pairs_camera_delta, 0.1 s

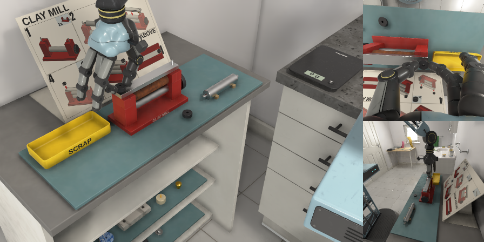R -156 -96 1040, -1 77 63, -69 45 -56, 21, tips 0 -23 176, 30 95 176, 0 21 178, -30 96 176. Camera 736, 1 -77 -63

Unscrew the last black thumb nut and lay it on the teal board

position x=+1 y=+1 z=+0 rotation rx=+0.3 ry=-19.8 rz=-16.1 grip=-15 thumb thumb_x=+0 thumb_y=+17 thumb_z=-6 index index_x=+0 index_y=+1 index_z=+0 middle middle_x=+0 middle_y=-24 middle_z=-10 ring ring_x=+0 ring_y=+0 ring_z=+0
